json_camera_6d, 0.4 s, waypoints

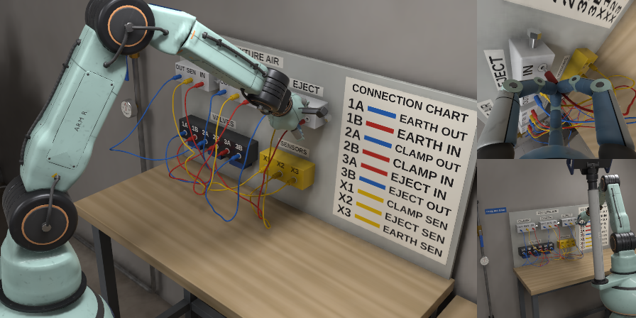R 144 -88 1389, 32 24 92, -61 79 1, 1, tips 0 -8 131, 9 4 133, -7 3 133. Base. Camera 880, 0 -89 -46
{"arm": {"position": [0.144, -0.088, 1.389], "rotation": [0.723, 0.563, -0.400, -0.610, 0.792, 0.011], "gripper": 0.001, "thumb": [0.000, -0.008, 0.131], "index": [0.009, 0.004, 0.133], "middle": [-0.007, 0.003, 0.133]}, "base": [0.000, 0.000, 0.000]}

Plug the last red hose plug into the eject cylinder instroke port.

{"arm": {"position": [0.146, -0.088, 1.390], "rotation": [0.723, 0.563, -0.400, -0.610, 0.792, 0.012], "gripper": 0.000, "thumb": [0.000, -0.004, 0.128], "index": [0.000, 0.000, 0.126], "middle": [0.003, -0.001, 0.125]}, "base": [0.000, 0.000, 0.000]}
